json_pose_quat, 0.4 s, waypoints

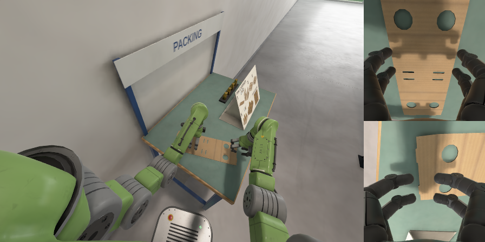R 528 -220 48, 1 14 -99, 4 99 14, 28, tips 18 -22 131, 18 22 131, -18 22 131, -18 -22 131. L 537 42 56, 0 0 -100, 100 -3 0, 105, tips 18 61 147, 18 -60 147, -18 -60 147, -18 60 147. Base. Head 14 50. Camera 108 18 748, 62 16 -77, 24 -97 0
{"right": {"position": [0.528, -0.220, 0.048], "rotation": [0.002, 0.019, 0.997, 0.071], "gripper": 0.028, "thumb": [0.018, -0.022, 0.131], "index": [0.018, 0.022, 0.131], "middle": [-0.018, 0.022, 0.131], "ring": [-0.018, -0.022, 0.131]}, "left": {"position": [0.537, 0.042, 0.056], "rotation": [0.002, 0.719, 0.695, 0.001], "gripper": 0.105, "thumb": [0.018, 0.061, 0.147], "index": [0.018, -0.060, 0.147], "middle": [-0.018, -0.060, 0.147], "ring": [-0.018, 0.060, 0.147]}, "base": [0.000, 0.000, 0.000], "head": [0.247, 0.878]}

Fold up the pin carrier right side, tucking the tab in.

{"right": {"position": [0.528, -0.220, 0.046], "gripper": 0.029, "thumb": [0.018, -0.023, 0.131], "index": [0.018, 0.023, 0.131], "middle": [-0.018, 0.023, 0.131], "ring": [-0.018, -0.023, 0.131]}, "left": {"position": [0.537, 0.042, 0.050], "rotation": [0.001, 0.720, 0.694, 0.001]}}
